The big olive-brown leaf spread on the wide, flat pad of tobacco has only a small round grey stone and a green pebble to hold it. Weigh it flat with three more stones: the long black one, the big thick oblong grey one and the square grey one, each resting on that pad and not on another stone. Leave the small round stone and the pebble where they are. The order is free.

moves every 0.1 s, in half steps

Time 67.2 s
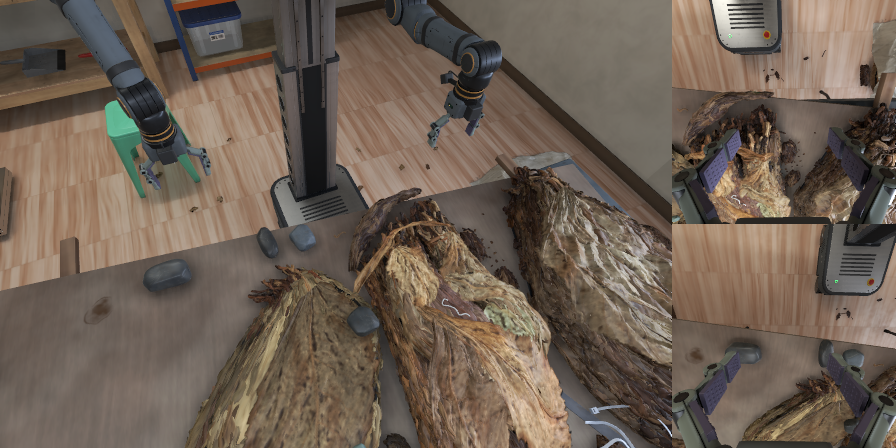C557 R413666388500600500592500539106e379554438 L581666426500600500592500539106e549617501

R497496505500500500486 L498498502
R513496511500498498500 L503492493498500498500
R535498521499492494500 L506480482496500499500
R571496531497488488500 L513468468493500497500
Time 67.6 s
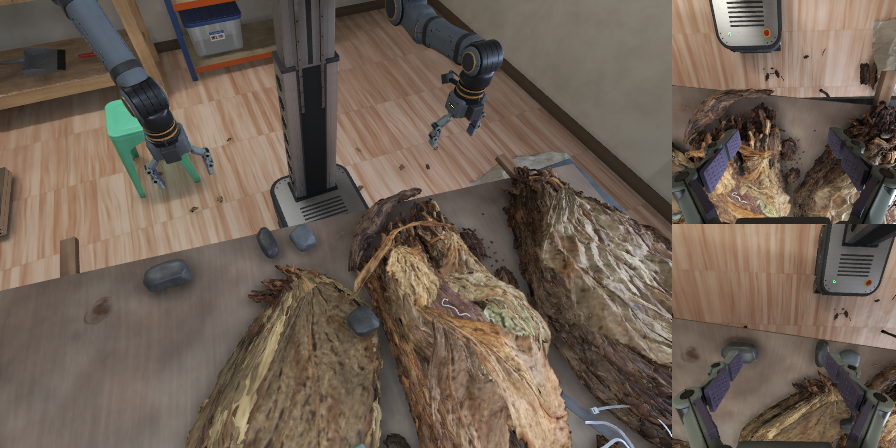C557 R416666390501600500591499541097e378555439 L582665425500600499592500539106e550617501

R601490537495482485500 L517456457491500496500
R623480534490480484500 L521448450488500494500
R633470525486478483500 L524440445488500494500
R636458512481480482500 L526434441487500495500
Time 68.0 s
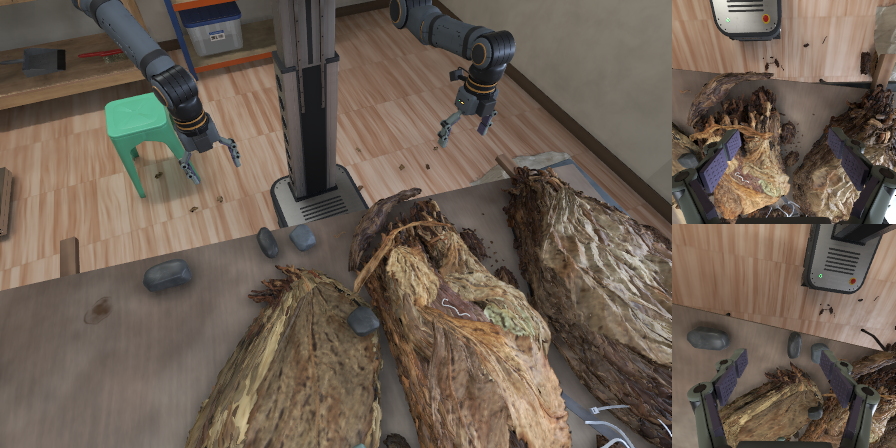C557 R433664394509600497587494549092e379567447 L585658418502600494592500539106e552616495

R634446502478482483500 L527428438486500493500
R630434493476486483500 L527424437484500493500
R622424487472490486500 L527418437484500493500
R614414480470494484500 L525414439484500493500
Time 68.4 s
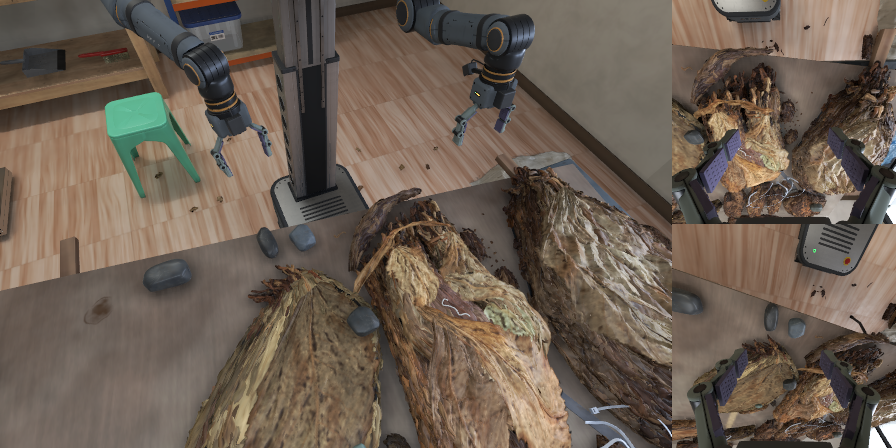C557 R456654392519597484581494558092e385583456 L590645407506599485592500539106e555614488

R605404476470496484500 L526410441484500493500
R597394474470500484500 L524410443484500491500
R586388474470504486500 L523410446484500491500
R570392476471506488500 L519412448484500493500
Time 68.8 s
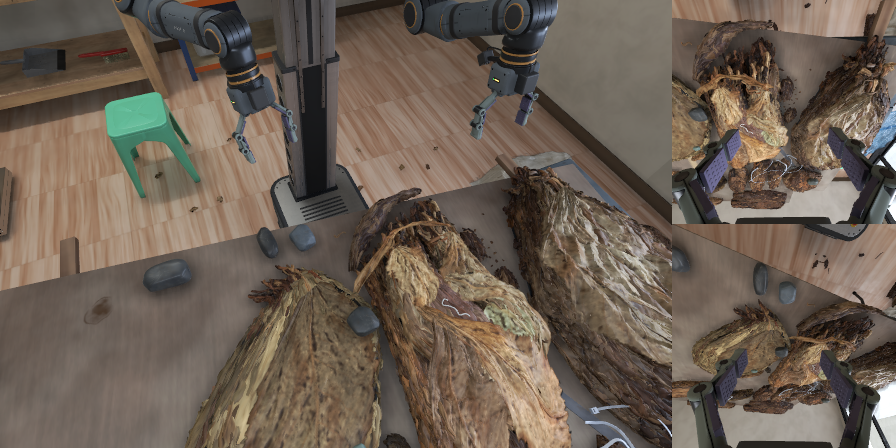C557 R472637388526591468581498559092e396597461 L594632397510597477592500539106e559611480

R553406482475508489500 L518414453484500493500
R532432489482506492500 L515418458486500493500
R515462495 L512422464487500495500
L509428469488500494500
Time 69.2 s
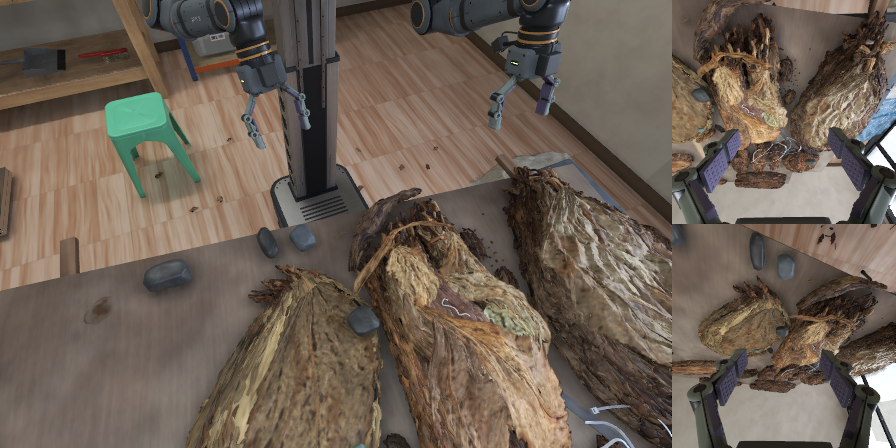C557 R478627386528587459582500557092e406605464 L596619391512595470592500539106e561607473

L508436473491500496500
L506452480493500495500
L502470489
R496498501
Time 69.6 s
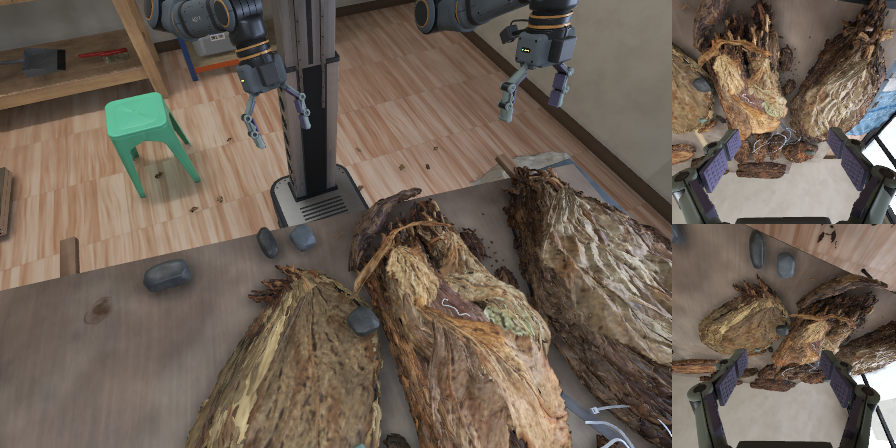C557 R478627386528587459583500556092e407606464 L598612387514593467592500539106e563604469

hold
R494498501
hold
hold
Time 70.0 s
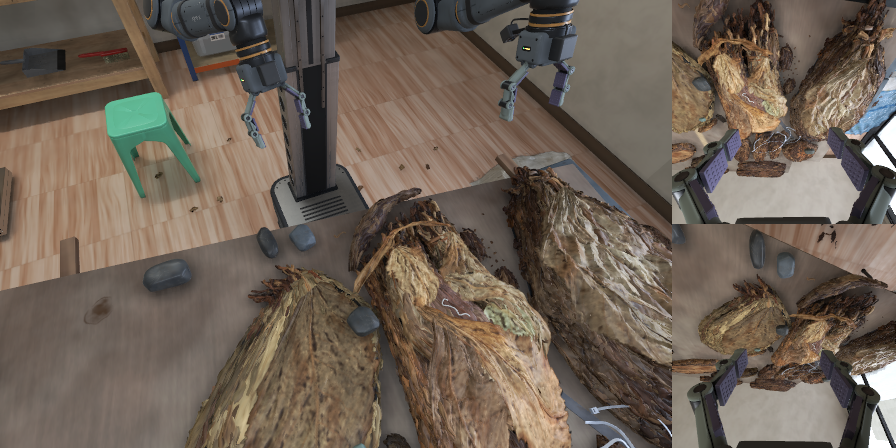C557 R478627386528587458583500556092e407605464 L598612387514593466592500539106e563604469

hold
hold
hold
R492498502 L495498503
hold
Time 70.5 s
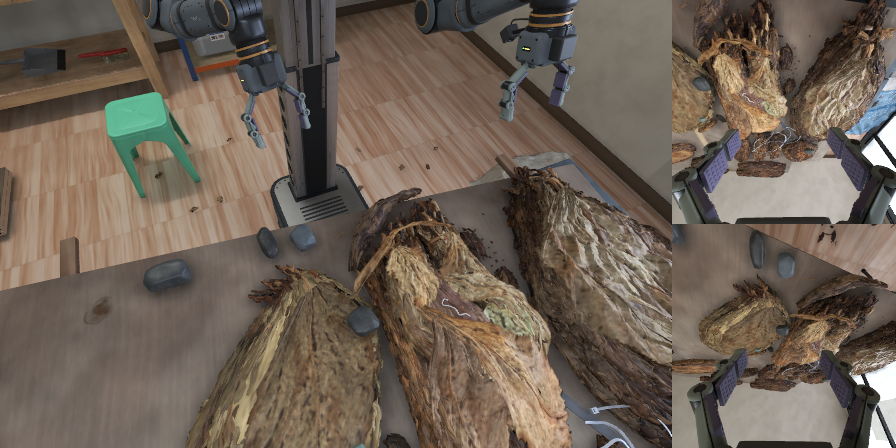C557 R478627386528587458583500556092e407605464 L598612387514593466592500539106e563604469

hold
hold
R495500503
hold
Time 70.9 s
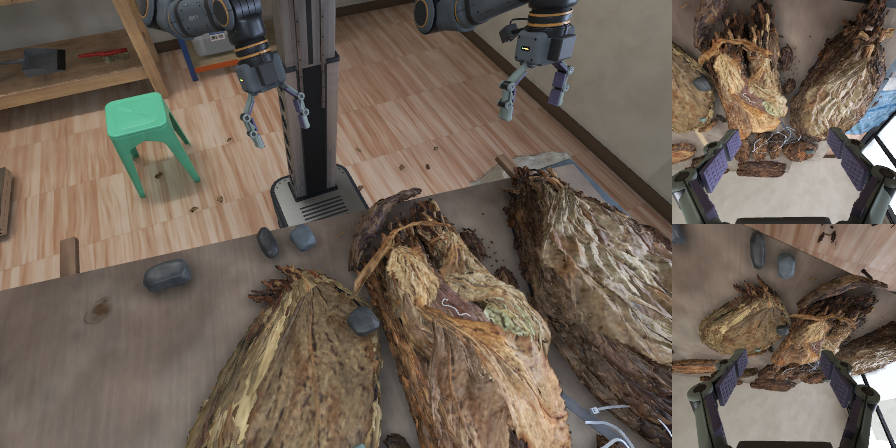C557 R477627386528587459583500557092e405604463 L597612387514593466592500539106e562604469

hold
hold
R494504501 L496502501
R494512501e507516494 L496510501e503510497
R494522501e507528494 L496520501e503520497
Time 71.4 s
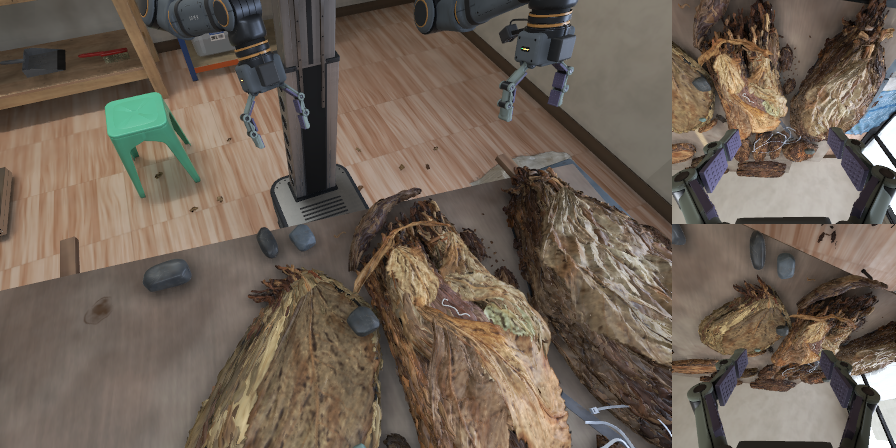C557 R477627386528587458583500556092e405605463 L597612388514593466592500539106e562605469

R496532501e507542494 L497532503e505534497
R496542501e507552494 L498542500e503544497
R496554501e510560498 L498554500e504552499
R496566501e513566505 L498564500e502558502
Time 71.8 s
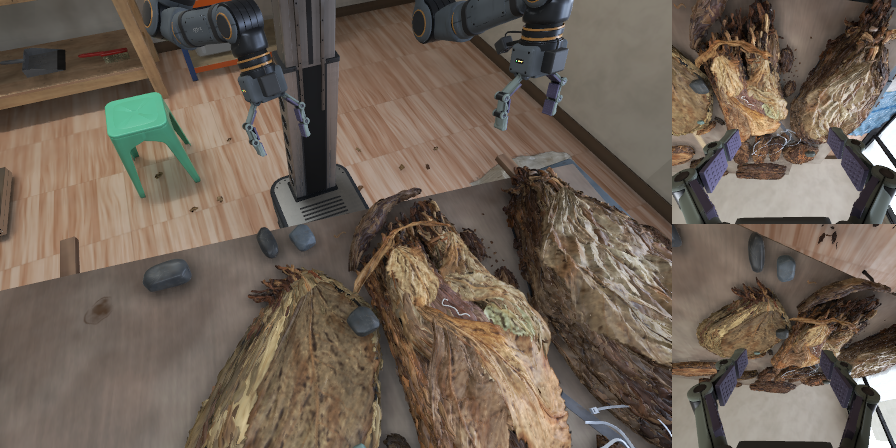C557 R477634386528587459582500557092e405611463 L597619387514593466592500539106e563611469

R496568501e514568507 L497566503e500560502
R494568501e514568507 L497566503e500560502
R494562501e511566502 L497560503e502558500
R494560501e508564498 L496558501e502556498
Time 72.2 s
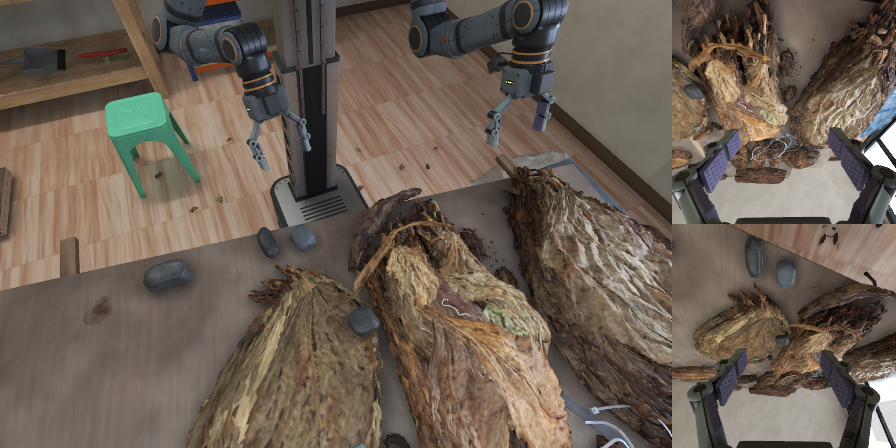C557 R477643386528587459582500557092e406621464 L597628388514593466592500539106e562621470

R496558501e508564498 L496558501e502556498
R496560501e508564498 L496558501e502556498
R496556501e507564496 L496556501e503556497
R496558501e508564498 L497556503e503556497
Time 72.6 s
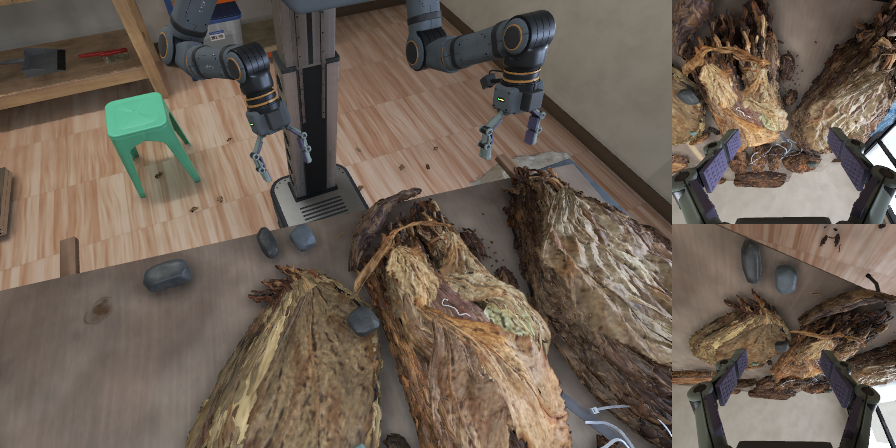C557 R477654386528587459582500557092e406630465 L597639387514593466592500539106e562630470

R496556501e507562496 L497554503e503556497
R496558501e508562498 L498556502e503556497
R496556501e505562497 L498556500e503556497
R496558501e508564498 L498558500e503556497
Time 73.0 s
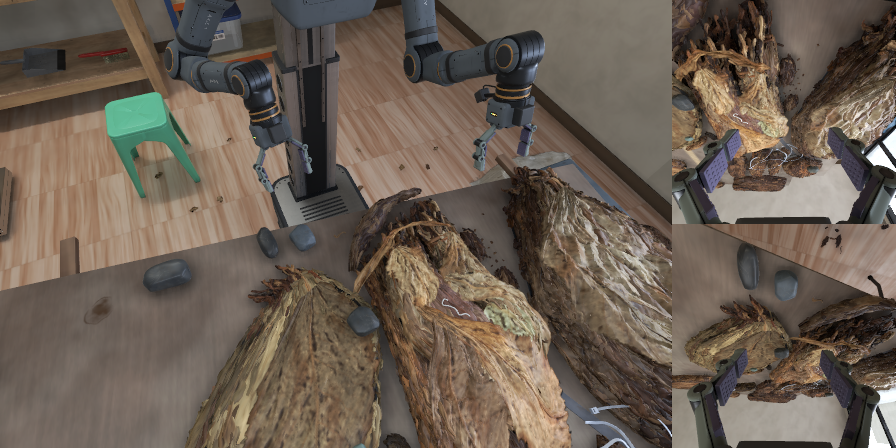C557 R477663386528586458582500557092e406639464 L597648388514593466592500539106e562639470

R496556501e505562497 L496556501e503556497
R496558501e508562498 L496556501e502556498
R494558501e508562498 L496556501e502556498
R494556501e505562497 L496554501e503556497
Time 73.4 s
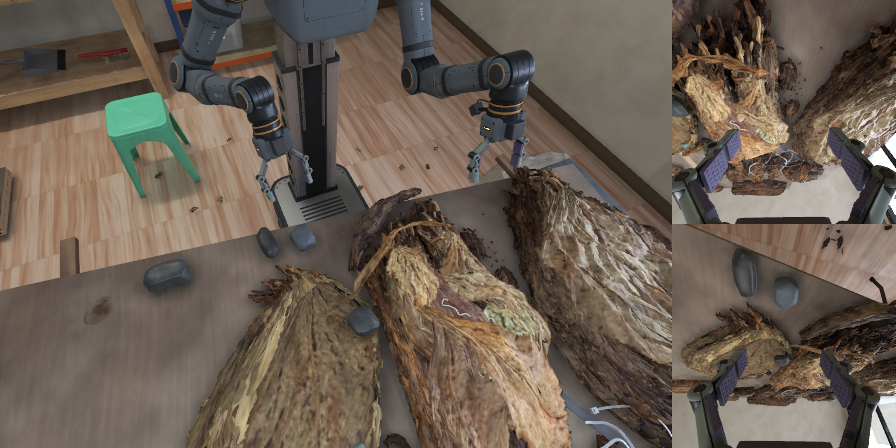C557 R477672386528586458582500557092e406649464 L597657388514593466592500539106e562648470

R497558503e506562499 L497558503e502556500
R496556501e508562498 L498556502e504556499
R496556501e508562498 L498556502e504556499
R496556501e505562497 L498554500e503554497
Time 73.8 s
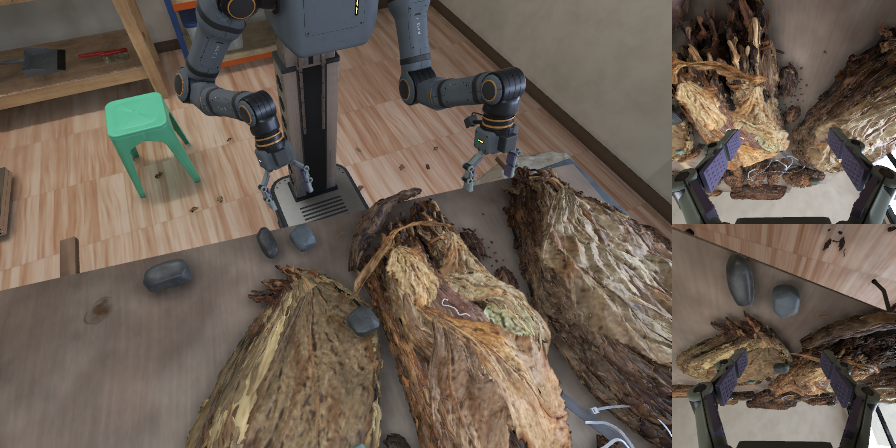C557 R477680386528587459582500557092e406658464 L597665388514593466592500539106e562657470

R496558501e505562497 L496556501e502556498
R496556501e505562497 L496556501e502556498
R496556501e505562497 L496554501e502556498
R496552501e505560495 L498552500e503554497
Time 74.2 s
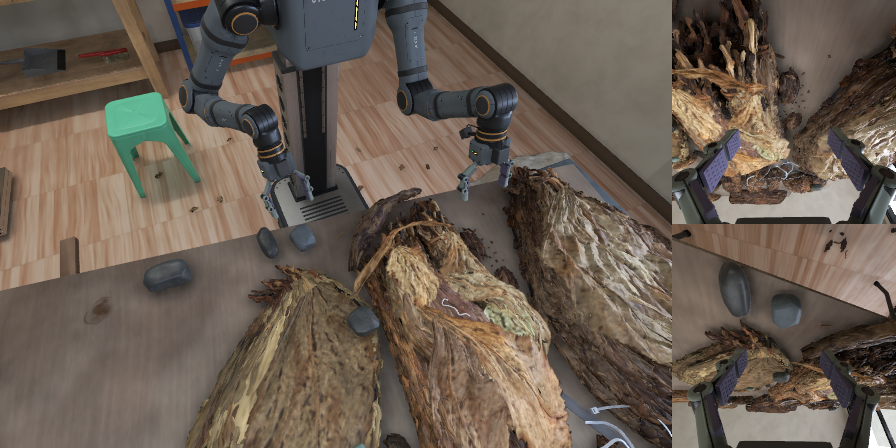C557 R477689386528587459583500556092e406667464 L597674388514593466592500539106e562667470

R497548503e502558491 L498546500e505552495
R496540501e499552488 L498538500e505546493
R496528501e500540490 L498528500e505534495
R496516501e503524493
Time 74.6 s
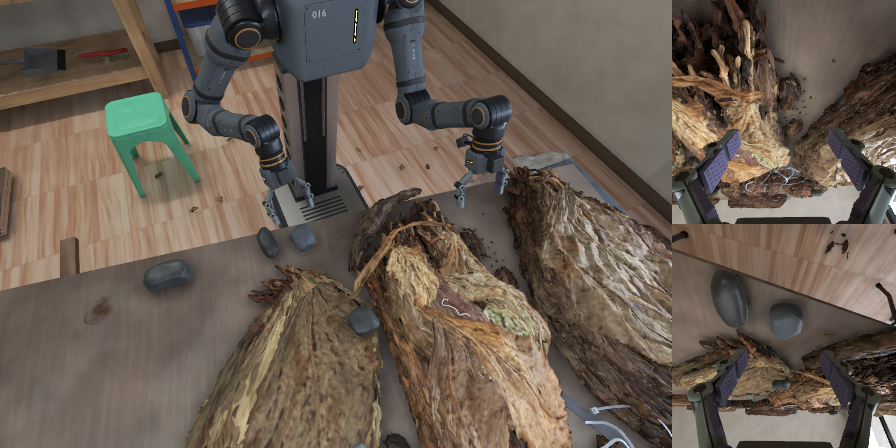C557 R477696386528587458583500556092e405674463 L597681388514593466592500539106e563674469

hold
hold
L497500503
hold
hold
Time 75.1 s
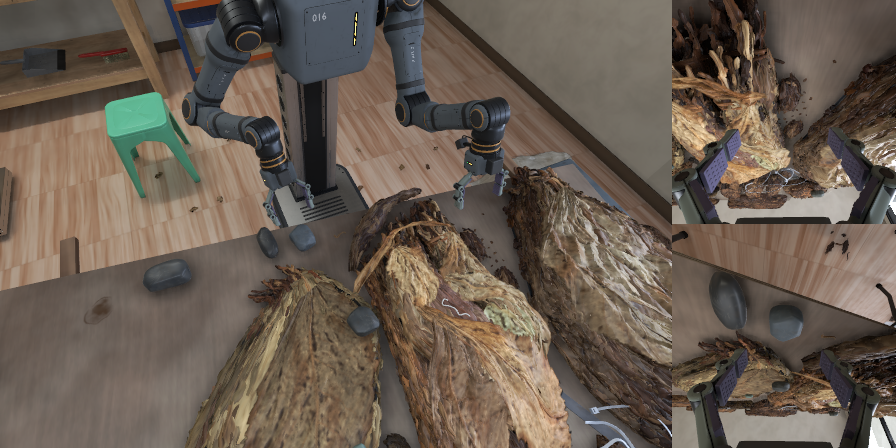C557 R477698386528587458583500556092e405675463 L597683388514593466592500539106e563675469

hold
R499522496
R502544491500502500500
R505570487502502500500
R507584484
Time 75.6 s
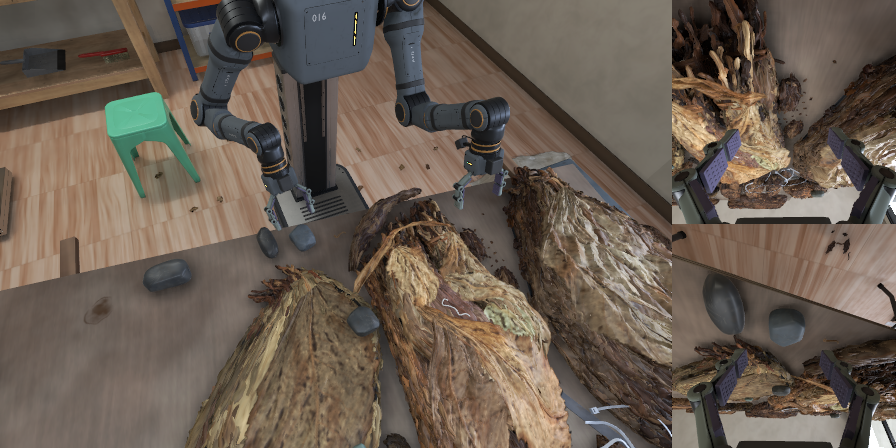C557 R478701385528587458583500556092e411679467 L597683388514593466592500539106e563675469

R507584484
R507574486
R504554489
R503538493
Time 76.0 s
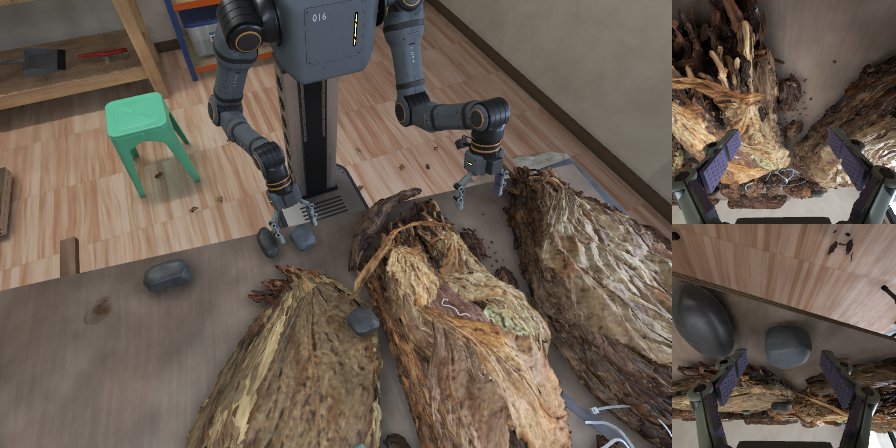C557 R479714382528587459583500556092e420683473 L597683388514593466592500539106e563675469

hold
hold
hold
hold
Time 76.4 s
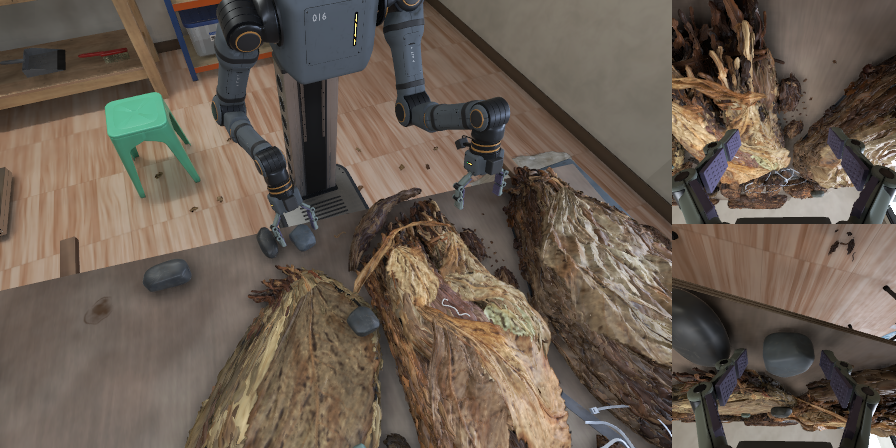C557 R480717382528587459583500556092e422683474 L597683388514593466592500539106e563675469

hold
R498500500500500500460
R498500500500500500460
R498500500500500500460
R496500501500500500460
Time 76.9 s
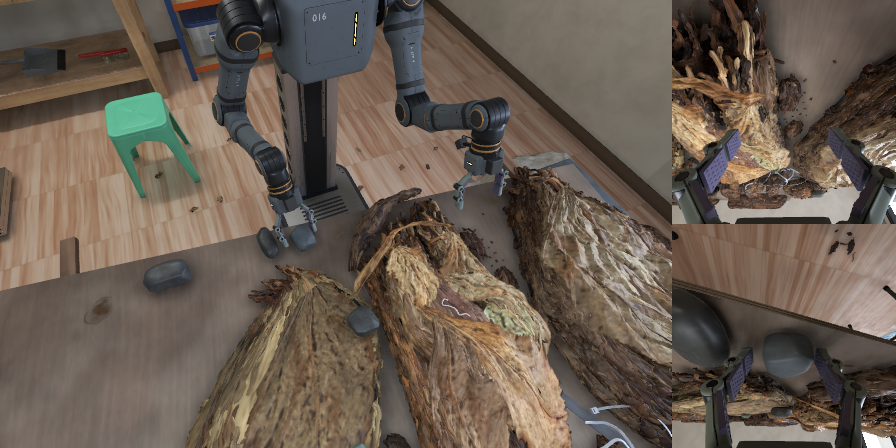C557 R480718382528587459583500556074e422684474 L597683388514593466592500539106e563675469

R496500501500500500470
hold
hold
hold
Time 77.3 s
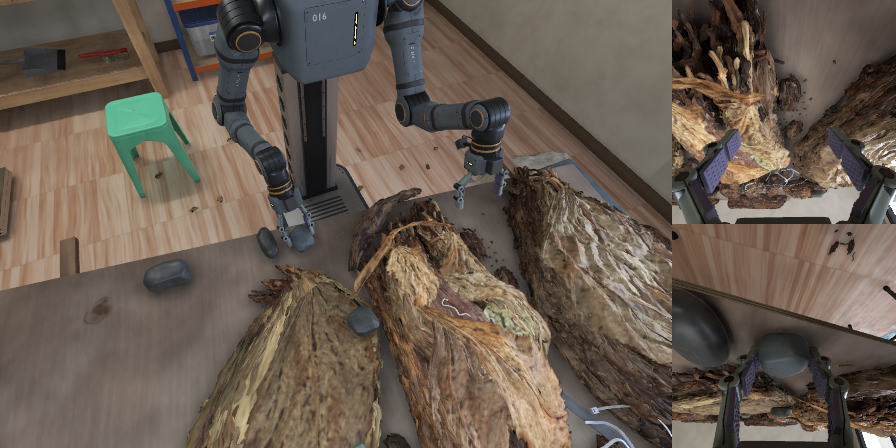C557 R480718382528587459583500556059e422684474 L597683388514593466592500539106e563675469

R496488501
R496468501
R498432500
R500394500
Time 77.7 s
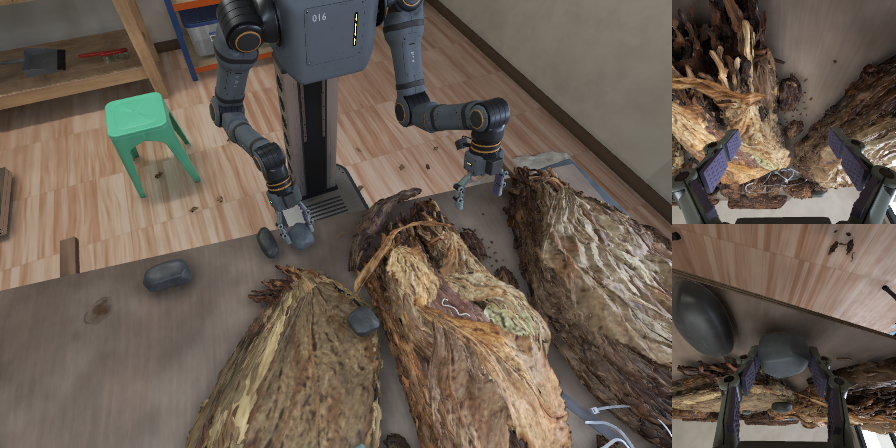C557 R479712382527587459583500556059e421683472 L597683387514593466592500539106e562675469

R498390502
R498420500
hold
hold
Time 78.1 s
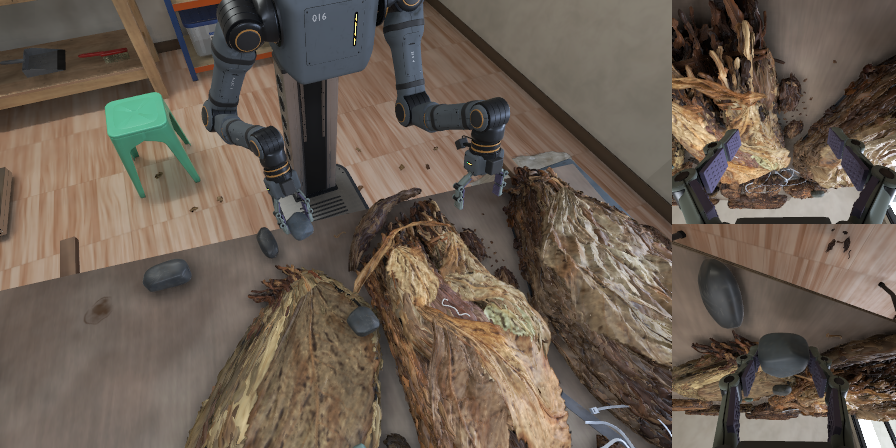C557 R480701382527587459583500556059e417682464 L597683388514593466592500539106e563675469

hold
hold
R497496503
R499494488498502498500
R506492462498504498500
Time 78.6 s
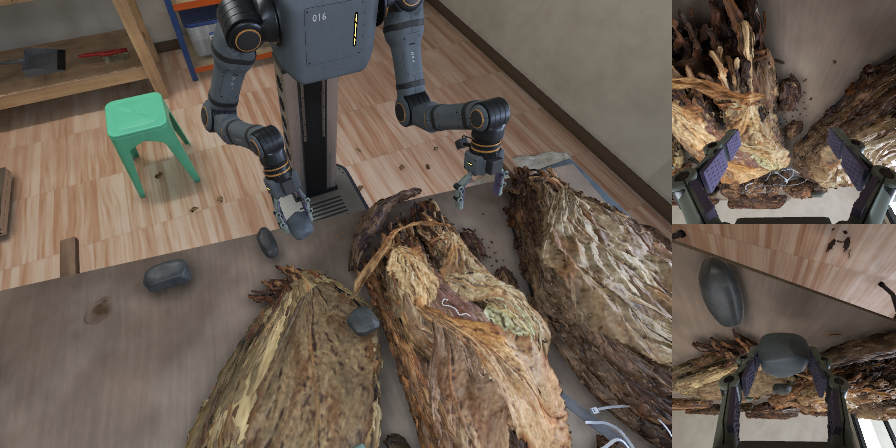C557 R480700381528587459583500556059e417682464 L597683388514593466592500539106e563675469

R516488427500506498500
R523482394500510500500
R528480371500512500500
R532476359498514500500
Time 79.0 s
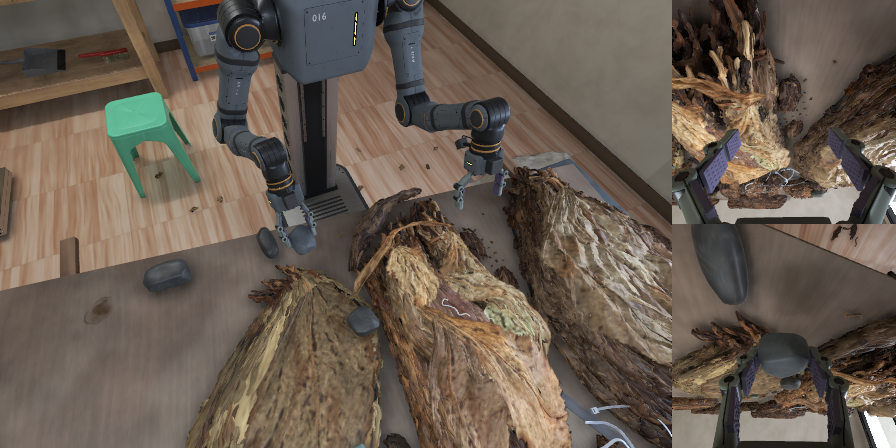C557 R483699367526587458585500552059e428685453 L597683388514593466592500539106e563675469

R533476357498514498500
R533474357498516498500
R533474357498516498500
R533474355498516498500
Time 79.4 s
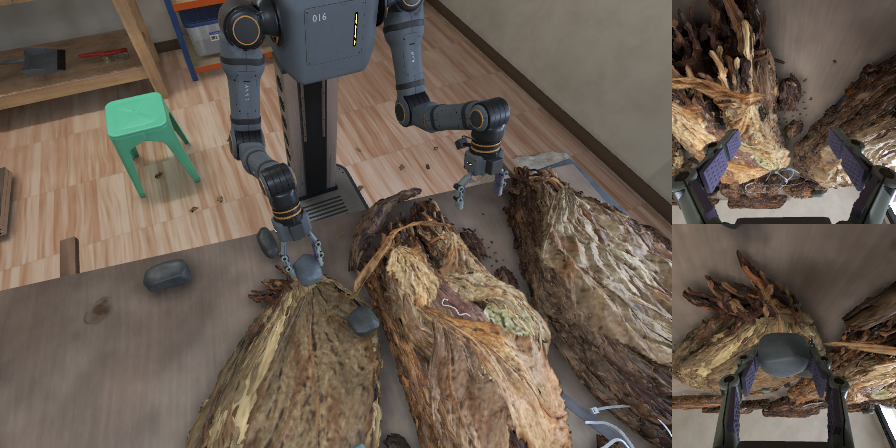C557 R487696347523587457589499546059e443682435 L597683388514593466592500539106e562676469

R533474355496516499500
R531474356496516501500
R531476356496516501500
R533482355496516501500
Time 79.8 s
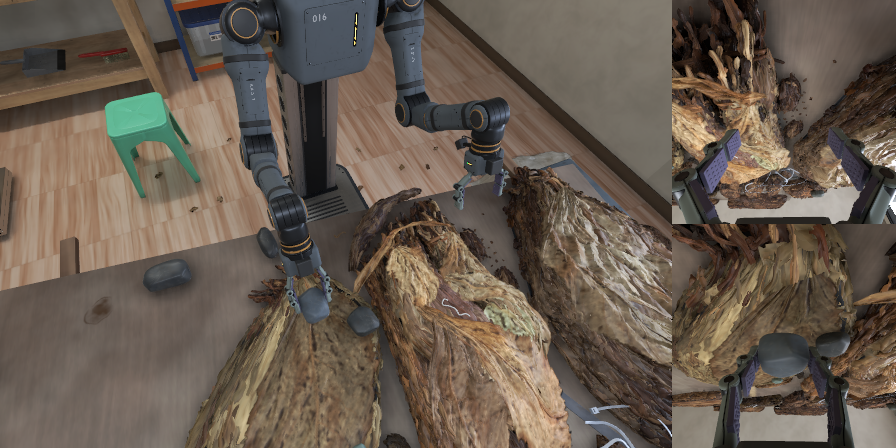C557 R493693321518587455593500537059e454671418 L597683388514593466592500539106e562676469

R531506366496514499500
R527540383496514499500
R518568416
R508580453
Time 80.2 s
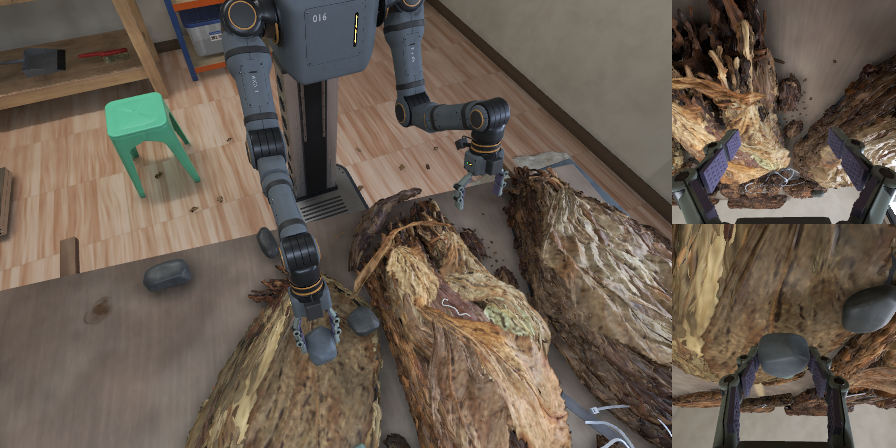C557 R497698300515587454595500530059e463654405 L597683387514593466592500539106e562676469

R500572484
R498556498498502498500
R497534503
hold
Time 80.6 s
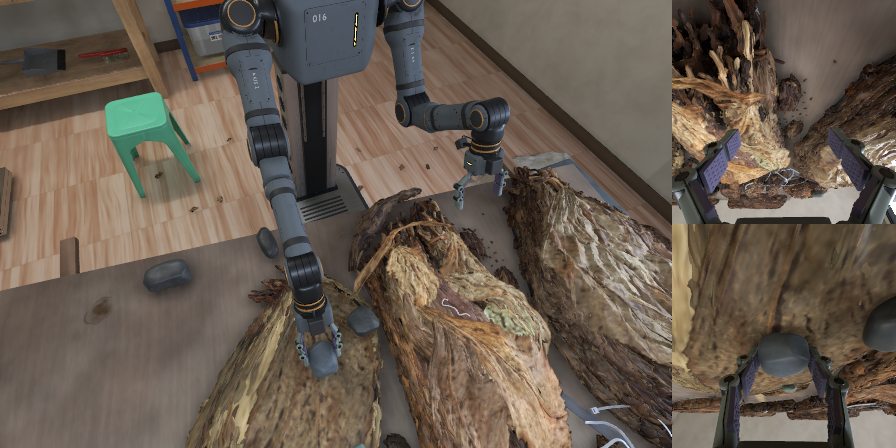C557 R498708297515587452596500529059e465650403 L597683388514593466592500539106e562676469

hold
hold
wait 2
R495502505500500500519
hold
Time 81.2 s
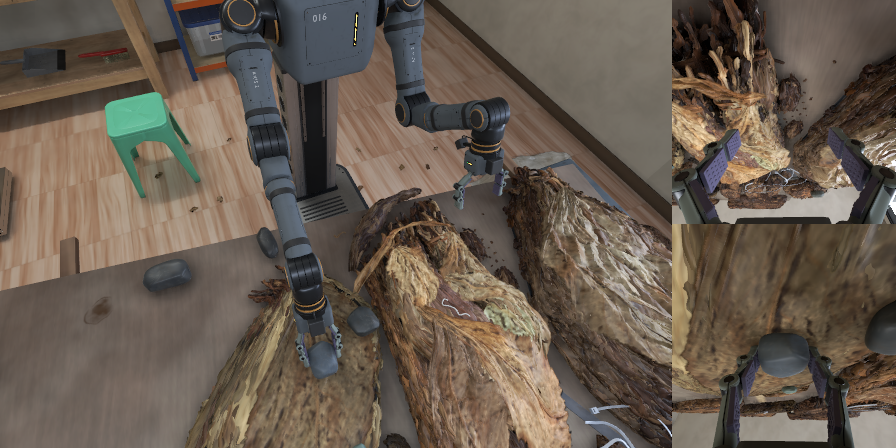C557 R498709297515586452596500529059e465650402 L597683388514593466592500539106e562676469

hold
hold
hold
hold
hold
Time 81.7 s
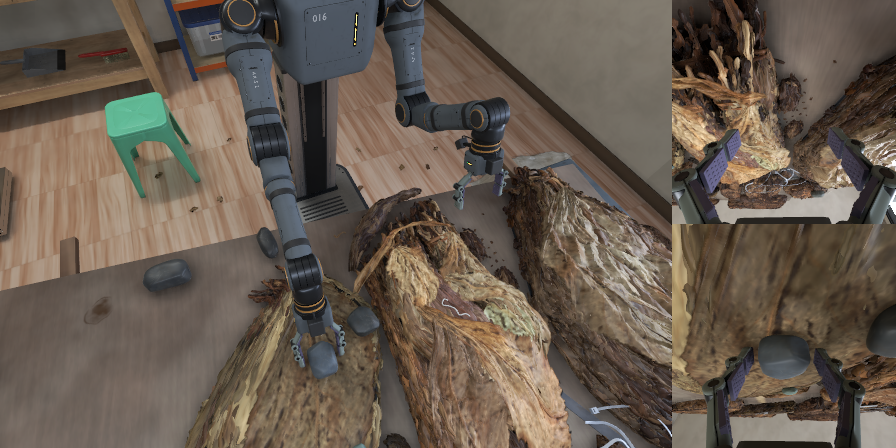C557 R498709297515587452596500529078e465650402 L597683388514593466592500539106e562676469

hold
hold
hold
R498496509
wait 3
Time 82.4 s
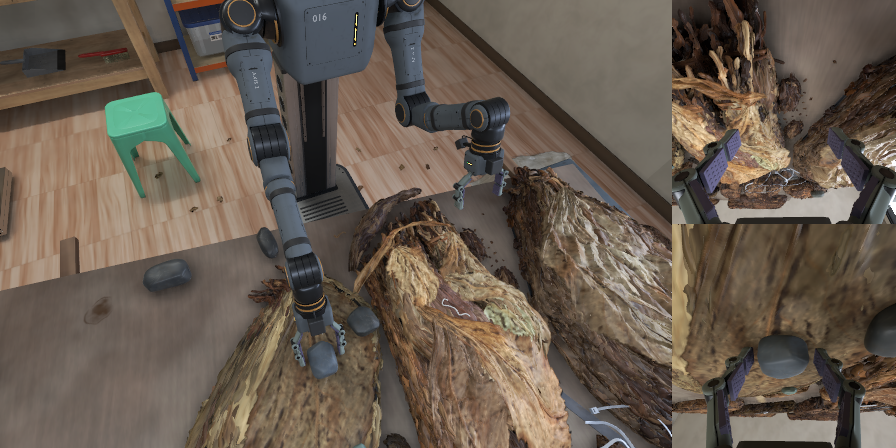C557 R498709298515587452596500529078e465651403 L597683388514593466592500539106e562676469

hold
R497484505
R497468505
R491436506500502500500
R482410510500508500500
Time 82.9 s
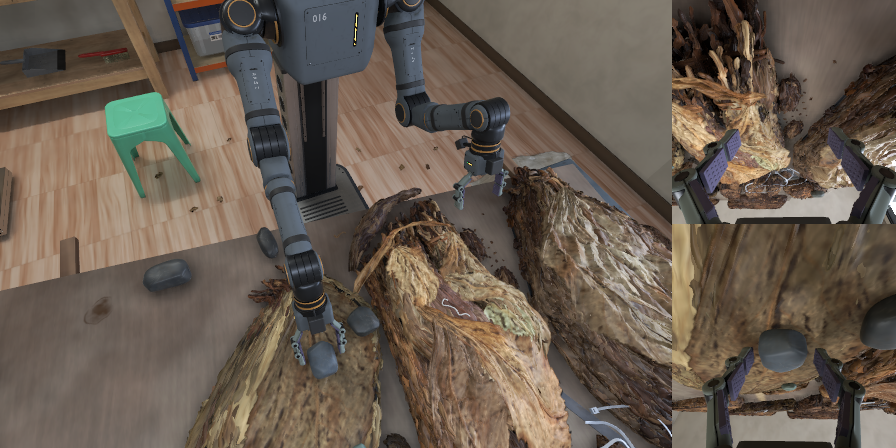C557 R498705298515587452596500529078e464652403 L597683388514593466592500539106e562676469

R454402525498520500500
R427412539498532498520
R401444553496542499500
R388472558496548499500
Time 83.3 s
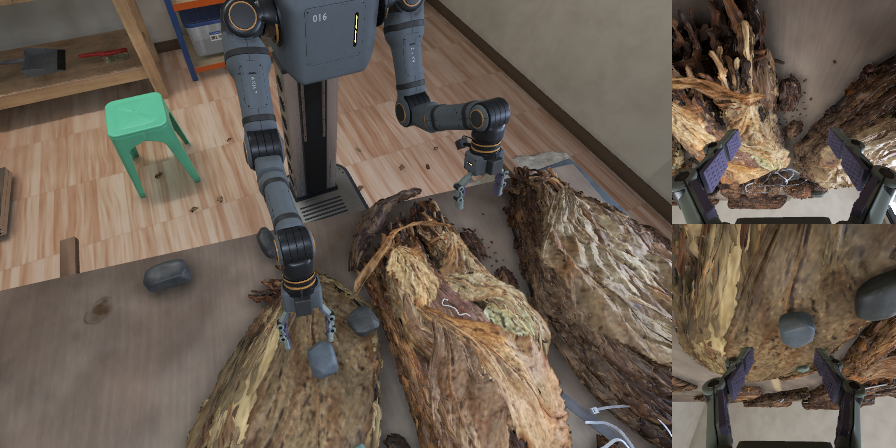C557 R489692303508586449599500516080e459660408 L597683388514593466592500539106e563676469

R384496559496550499500
R384506559496550501500
R388510558496550501500
R390510556495550503500
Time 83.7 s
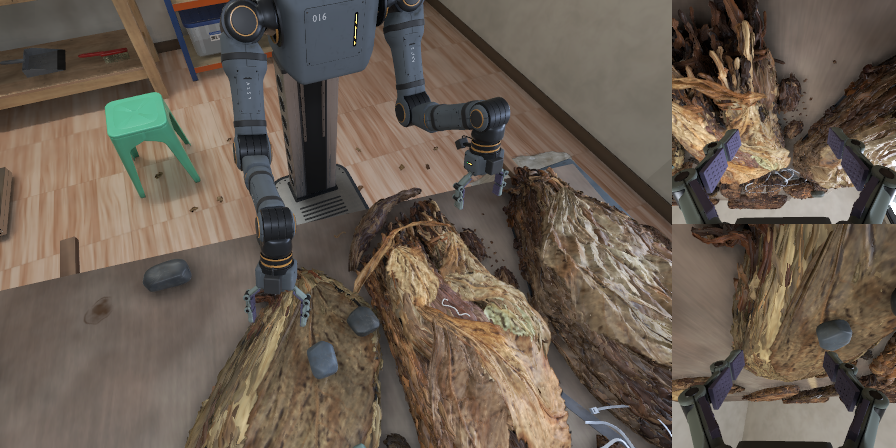C557 R472691312495584446599499489098e449669416 L597683388514593466592500539106e563676469

R392510555495550503500
R394510555495552503500
R394510555497552503500
R394510555497552503500
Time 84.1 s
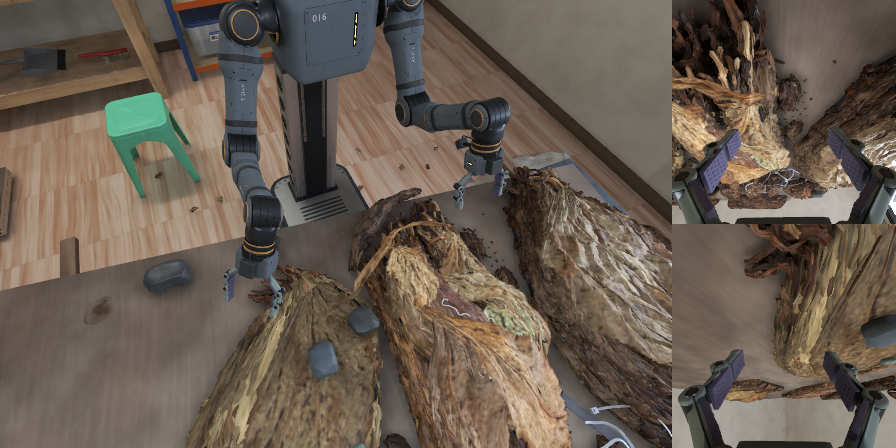C557 R458693320481583447594499466098e440674422 L597683388514593466592500539106e563675469

R394510555497552503500
R395510553495550503500
R394510555495550503500
R394510555497550505500
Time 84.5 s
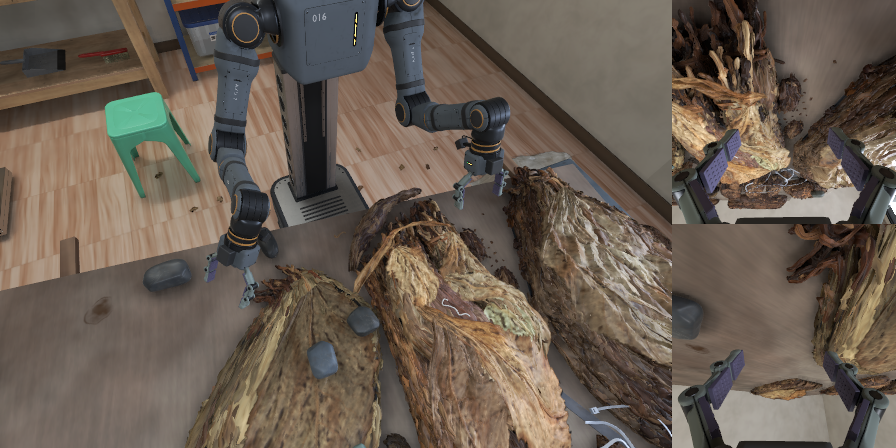C557 R440695329465581453580499440098e429675427 L597683388514593466592500539106e563675469

R392510557497552505500
R390510558497552505500
R386512559497552505500
R383510562497552505500
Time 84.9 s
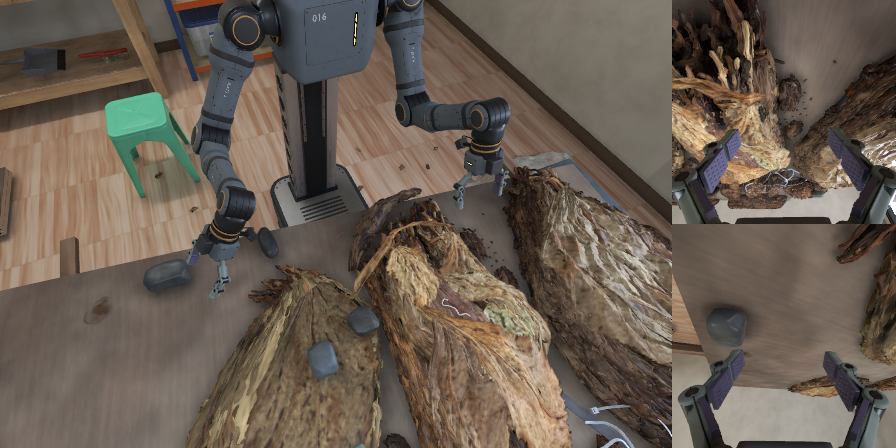C557 R424696338452579462561499420098e418673431 L597683388514593466592500539106e563675469

R379512564499550504500
R377510565499550506500
R391508560499542504500
R411506549499534504500
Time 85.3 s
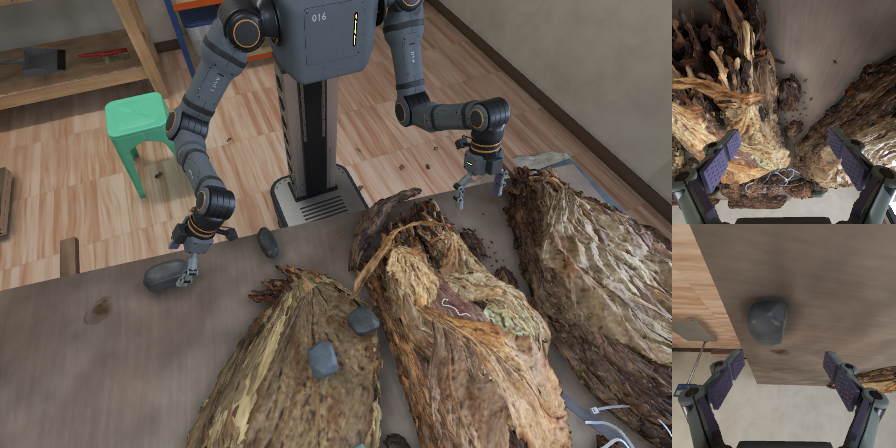C557 R408698347442578474540499408098e403665434 L597683388514593466592500539106e563675469

R444502533
R469500517500512502500
hold
hold
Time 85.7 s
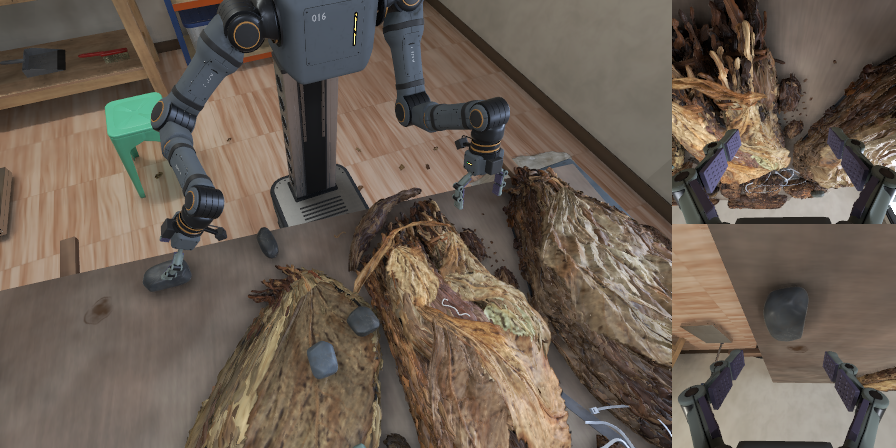C557 R400699352439577481529499404098e397661436 L597683388514593466592500539106e563675469

hold
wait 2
R498500502
R498502500
hold
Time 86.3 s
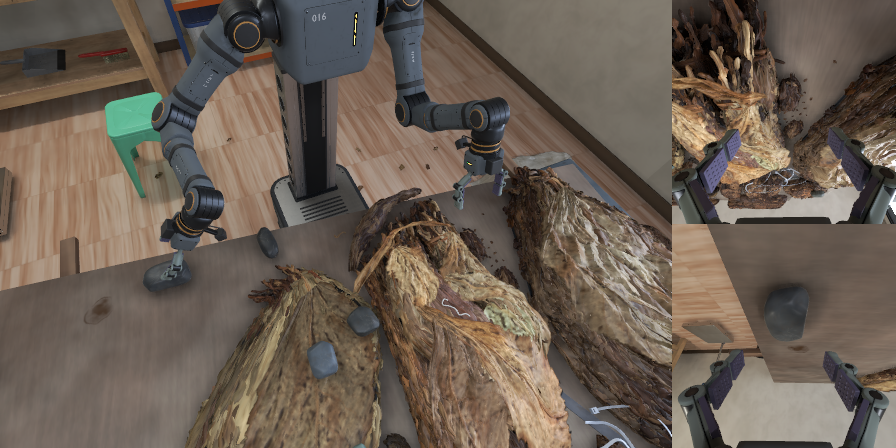C557 R399699352438577481529500404098e397661436 L597683388514593466592500539106e563675469

hold
hold
hold
R498520502
R498542500500498500500
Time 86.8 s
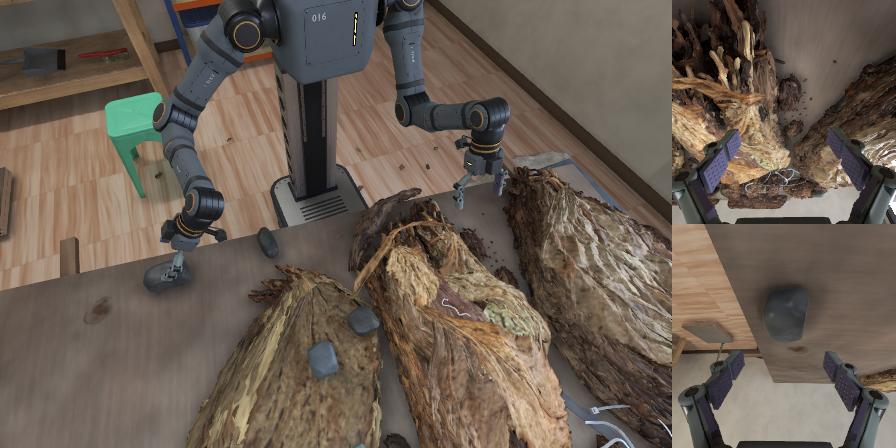C557 R399700352438577481529500404098e398661436 L597683388514593466592500539106e563675469

R491566498
R485580495
R481578496
R479568497
